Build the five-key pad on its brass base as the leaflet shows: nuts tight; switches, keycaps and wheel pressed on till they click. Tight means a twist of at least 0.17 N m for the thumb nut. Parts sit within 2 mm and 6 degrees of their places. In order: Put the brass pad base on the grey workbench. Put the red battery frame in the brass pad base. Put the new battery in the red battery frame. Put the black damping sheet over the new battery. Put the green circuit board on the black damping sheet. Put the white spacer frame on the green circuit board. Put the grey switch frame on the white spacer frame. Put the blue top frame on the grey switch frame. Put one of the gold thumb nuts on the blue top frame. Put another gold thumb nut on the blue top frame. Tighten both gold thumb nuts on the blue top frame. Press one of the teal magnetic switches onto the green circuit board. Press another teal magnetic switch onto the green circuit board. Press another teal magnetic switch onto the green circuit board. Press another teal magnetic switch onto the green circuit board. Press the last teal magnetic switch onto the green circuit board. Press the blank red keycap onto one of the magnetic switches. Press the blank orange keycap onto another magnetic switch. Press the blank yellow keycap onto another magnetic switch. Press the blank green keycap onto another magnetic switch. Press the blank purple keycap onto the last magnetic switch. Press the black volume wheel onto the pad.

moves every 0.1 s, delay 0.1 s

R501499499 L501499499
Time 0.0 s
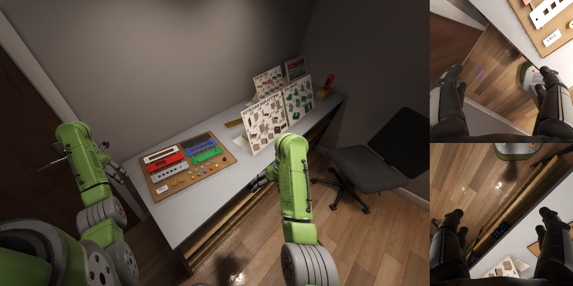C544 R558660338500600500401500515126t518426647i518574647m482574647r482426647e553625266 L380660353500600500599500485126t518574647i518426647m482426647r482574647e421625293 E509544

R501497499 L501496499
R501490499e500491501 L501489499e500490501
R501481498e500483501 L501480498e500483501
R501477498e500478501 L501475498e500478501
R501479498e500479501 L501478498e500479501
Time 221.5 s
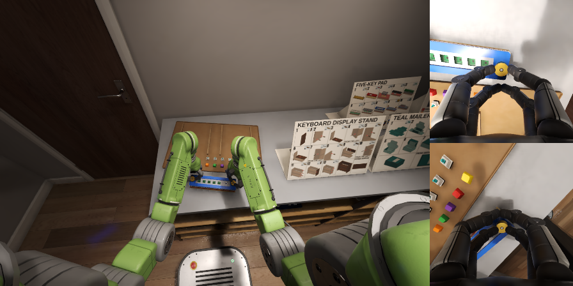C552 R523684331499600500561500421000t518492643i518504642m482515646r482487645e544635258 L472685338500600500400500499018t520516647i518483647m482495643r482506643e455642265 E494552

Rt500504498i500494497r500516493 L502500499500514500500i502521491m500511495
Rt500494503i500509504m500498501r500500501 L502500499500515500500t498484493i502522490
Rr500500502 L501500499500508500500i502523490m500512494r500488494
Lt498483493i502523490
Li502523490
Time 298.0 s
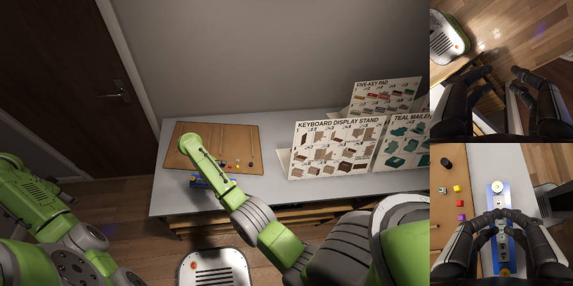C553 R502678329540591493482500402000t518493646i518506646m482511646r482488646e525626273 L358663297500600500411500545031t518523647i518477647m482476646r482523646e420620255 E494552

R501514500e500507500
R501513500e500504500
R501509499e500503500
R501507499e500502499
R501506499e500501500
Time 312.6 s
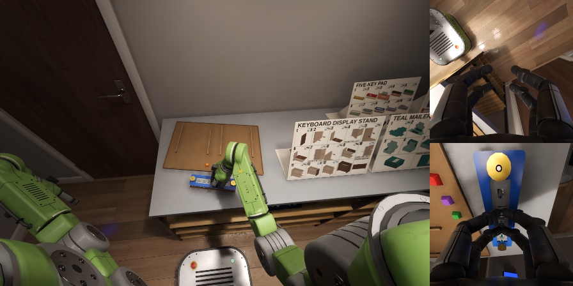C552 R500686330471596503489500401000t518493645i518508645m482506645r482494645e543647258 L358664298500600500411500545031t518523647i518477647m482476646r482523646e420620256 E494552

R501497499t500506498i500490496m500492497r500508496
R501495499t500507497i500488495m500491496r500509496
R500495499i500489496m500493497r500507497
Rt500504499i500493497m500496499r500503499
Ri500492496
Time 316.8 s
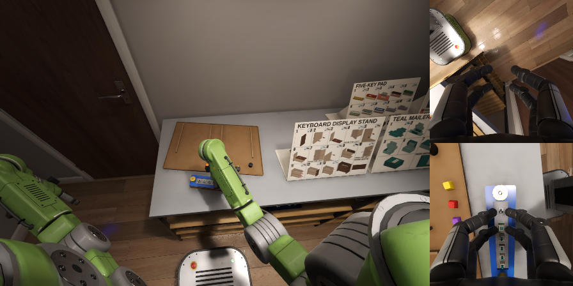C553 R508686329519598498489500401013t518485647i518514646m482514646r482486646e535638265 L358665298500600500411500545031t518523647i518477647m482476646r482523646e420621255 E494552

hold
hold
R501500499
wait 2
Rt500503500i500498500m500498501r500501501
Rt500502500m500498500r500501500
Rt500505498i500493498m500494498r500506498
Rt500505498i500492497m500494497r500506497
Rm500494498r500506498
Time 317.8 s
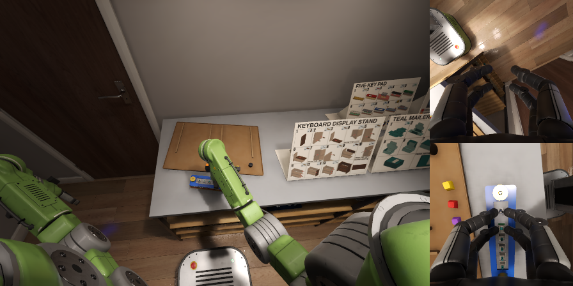C553 R508686329519598498489500401006t518489646i518511646m482511646r482488646e535638265 L358665297500600500411500545031t518523647i518477647m482476646r482523646e420621255 E494552

Ri500497499
hold
hold
Ri500498500
hold
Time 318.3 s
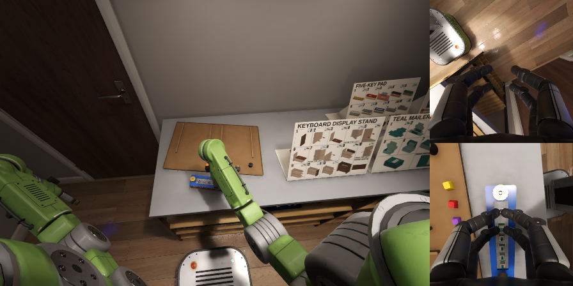C553 R508686329519598498489500401000t518491645i518507644m482510645r482489645e535638265 L358665297500600500411500545031t518523647i518477647m482476646r482523646e420621255 E494552

Rt500497501i500504502m500501501r500498501
Rt500501500i500499500m500496499r500503499
Rt500502499i500497499m500495498r500504498
Rt500503499m500495498r500505498
hold
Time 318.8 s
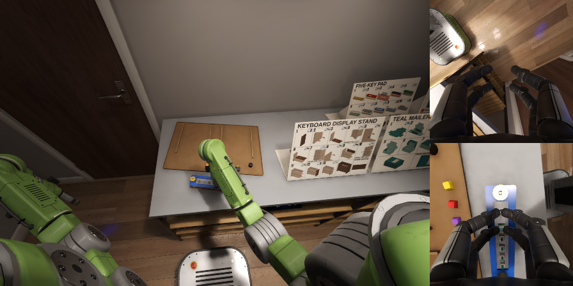C553 R508686329519598498489500401000t518491645i518507645m482510646r482489645e535638265 L358665297500600500411500545031t518523647i518477647m482476646r482523646e420621255 E494552

R501499499500500499500r500505499
R500499499500500497500
R500500499500500495500
R500500499499500493500
R501500499499500493500t500497502i500505502m500502501r500499501
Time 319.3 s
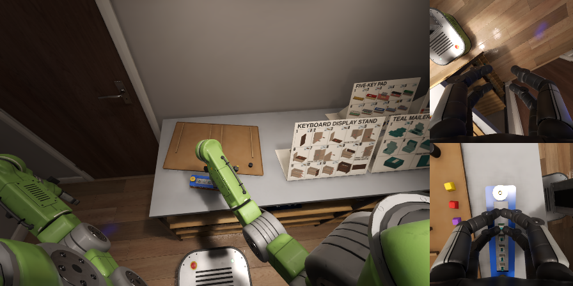C553 R508686329524597497489500401000t518492645i518505644m482509645r482491645e534637266 L358665297500600500411500545031t518523647i518477647m482476646r482523646e420621255 E494552

R501500499499500493500
R501499499499500493500m500502502r500499501
R501499499500500494500m500501501
R501500499500500496500
hold
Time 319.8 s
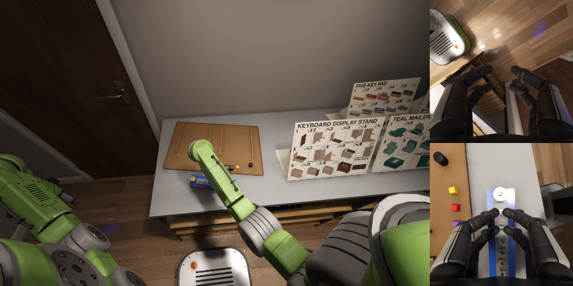C553 R508686329536593496489500401004t518490647i518510646m482511647r482489647e531634269 L358665297500600500411500545031t518523647i518477647m482476646r482523646e420621255 E494552

R502501499500500499500
hold
R501501500
hold
hold
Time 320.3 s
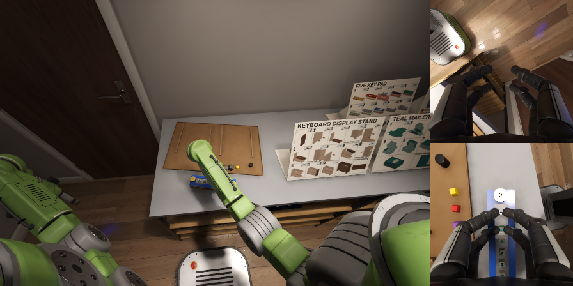C553 R508686329537593496489500401005t518489647i518510646m482511647r482489646e530633269 L358665298500600500411500545031t518523647i518477647m482476646r482523646e420621255 E494552

R501501499
hold
hold
hold
hold
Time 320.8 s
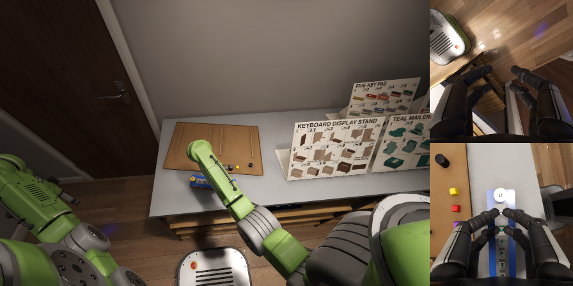C553 R508686329537593496489500401005t518489647i518510646m482511647r482489647e530633269 L358665298500600500411500545031t518523647i518477647m482476646r482523646e420621255 E494552

R501500499t500496500i500504500m500504500r500496500
R501499499
R500498500500500501500
R499498500500500502500
R499498500500500503500
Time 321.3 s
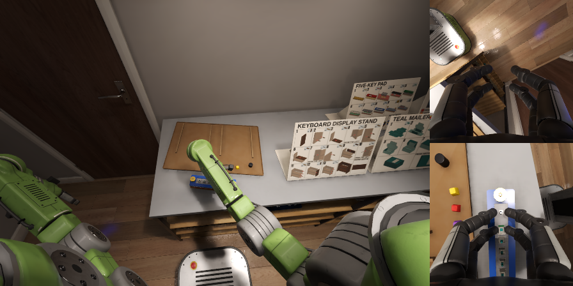C553 R508685329536593496489500401012t518486647i518514646m482514646r482486646e530633269 L358665297500600500411500545031t518523647i518477647m482476646r482523646e420621255 E494552

R499499499501500503500
R500500499501500503500
R501501499
R501502499
hold
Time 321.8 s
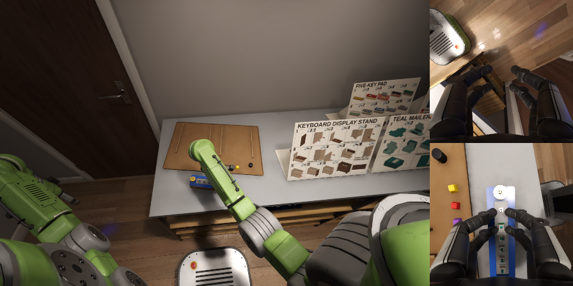C553 R507685329532595497489500401012t518486647i518514646m482514646r482486646e531634269 L358665297500600500411500545031t518523647i518477647m482476646r482523646e420621255 E494552

hold
R501501500
hold
hold
Rt500503500i500498501m500499501r500501501
Rt500506500i500496501m500496501r500503501
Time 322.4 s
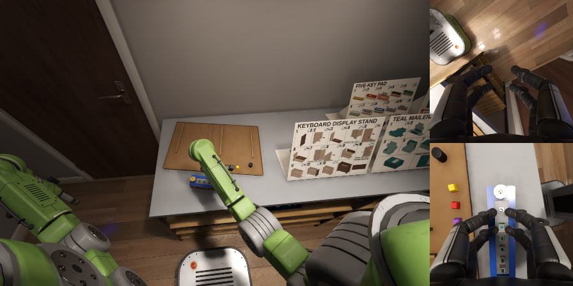C553 R507686329532595497489500401012t518486647i518514646m482514646r482487646e531635269 L358665298500600500411500545031t518523647i518477647m482476646r482523646e420621255 E494552

Ri500495500r500504501
Rt500505500i500494499m500495500r500505500
Rt500505500i500494500m500494500r500505500
Rt500505500i500494500m500494500r500506500
R501500499t500502499i500498499m500497499r500503499
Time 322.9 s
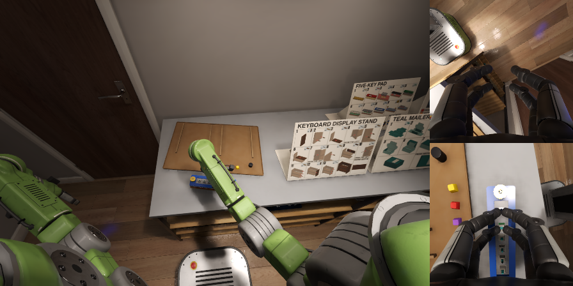C553 R507686329532595496489500401000t518493647i518508647m482509647r482491647e531635269 L358665297500600500411500545031t518523647i518477647m482476646r482523646e420621255 E494552

Rt500506497i500492496m500490496r500509496
Rt500507497i500491496r500510496
Ri500492497m500490496
hold
hold
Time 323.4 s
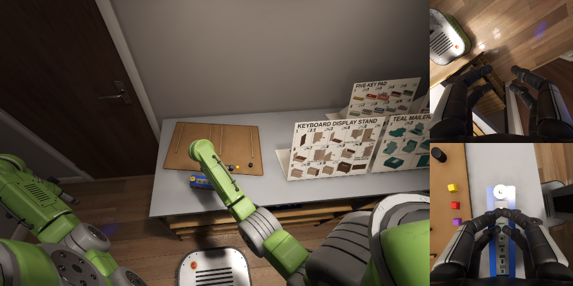C553 R507686329532595497489500401000t518496647i518506647m482508647r482492647e531635269 L358665297500600500411500545031t518523647i518477647m482476646r482523646e420621255 E494552

hold
hold
hold
hold
hold
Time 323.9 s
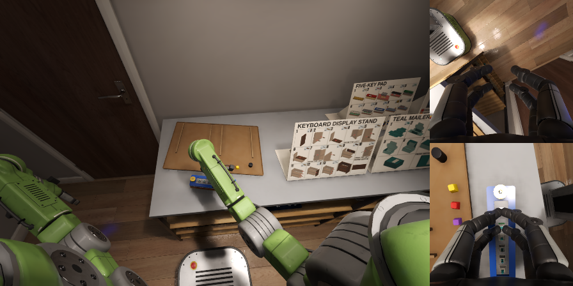C553 R507686329532595497489500401000t518495647i518507647m482508647r482492647e531635269 L358665298500600500411500545031t518523647i518477647m482476646r482523646e420621255 E494552

hold
hold
R501501499499500498500
R501501499499500496500
R502501499499500495500
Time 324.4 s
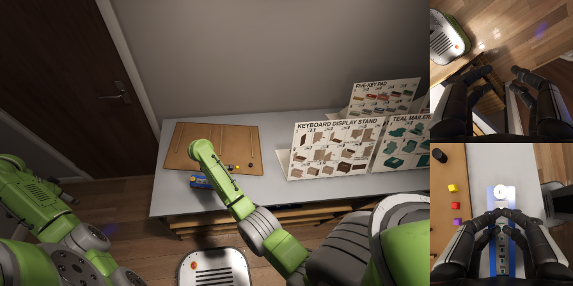C553 R507686329534594496489500401000t518495647i518507647m482509648r482492648e531634269 L358665298500600500411500545031t518523647i518477647m482476646r482523646e420621255 E494552

R502501499500500495500
R502501499500500495500
R502501499499500495500
R502501499499500495500
R502501499500500496500
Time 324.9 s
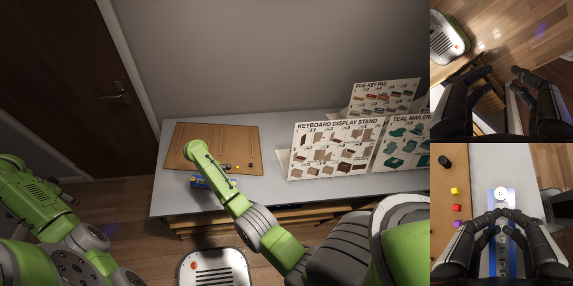C553 R507685329542591495489500401000t518496647i518506647m482508647r482492647e528632271 L358665298500600500411500545031t518523647i518477647m482476646r482523646e420621255 E494552

R502500499500500497500
hold
hold
hold
hold
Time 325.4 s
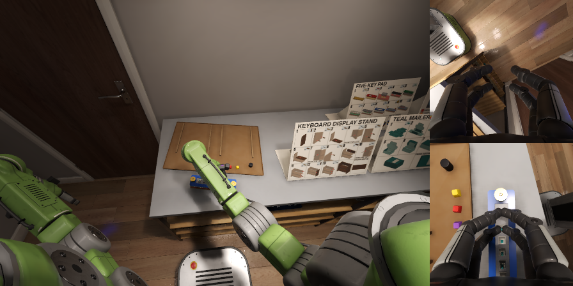C553 R508685329545589495489500401000t518495647i518506647m482508647r482493647e527631272 L358665297500600500411500545031t518523647i518477647m482476646r482523646e421621255 E494552

R502501499500500501500t500509496i500487494m500486494r500514494
R501502499500500502500t500513494i500481491m500481491r500519491
R502503499500500502500t500511494i500483492m500482491r500517491
R502504498500500502500r500517491e502500498
Rt500511494i500483491m500481490r500519490e502500499
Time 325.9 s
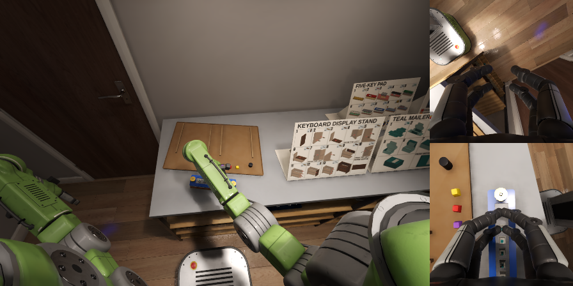C552 R507686330543590495489500401000t518496646i518506647m482508647r482492647e528632271 L358665298500600500411500545031t518523647i518477647m482476646r482523646e420622255 E494552

R501505499t500512494i500482491m500479490r500520490
R501505499t500513494i500482490m500479489r500521489
Ri500481490m500478489r500521489
Rt500513493
hold
Ri500480489
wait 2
R501503499r500522489
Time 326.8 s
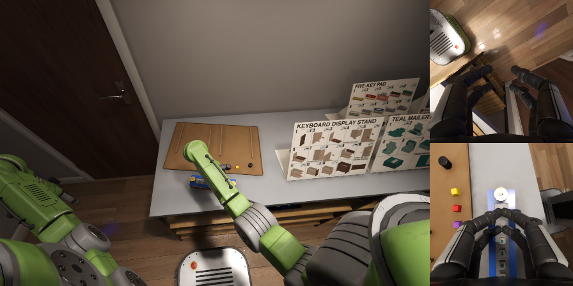C552 R507686330542591496489500401000t518496647i518506647m482508647r482493647e528632272 L358665298500600500411500545031t518523647i518477647m482476646r482523646e420622256 E494552

R501501498
R501500499
R501500499
hold
R501500498
hold
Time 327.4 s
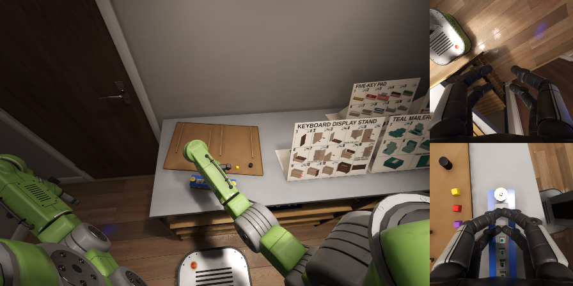C553 R507686329542591495489500401000t518496647i518506647m482508647r482493647e528631271 L358665298500600500411500545031t518523647i518477647m482476646r482523646e420622255 E494552

hold
R502500499
Rt500507495i500487492m500486492r500514492
Rt500495499i500502498m500500497r500500497
Rt500487500i500512500m500510499r500490499
R501500499t500487501i500513501m500512500r500488500
Rm500512501r500488501
Rm500507501r500493501
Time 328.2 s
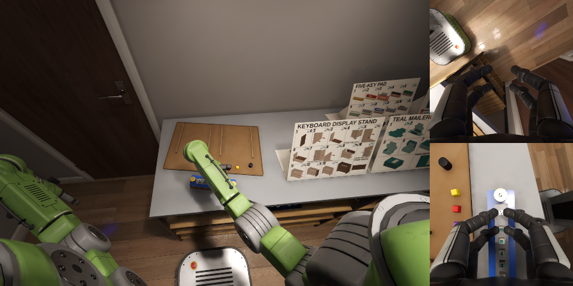C553 R508686329542590495489500401013t518485646i518514646m482514646r482486646e528631271 L358665297500600500411500545031t518523647i518477647m482476646r482523646e420622255 E494552

Rm500503501r500497501
hold
R501498499
R501495499m500499500r500501500
R501490500
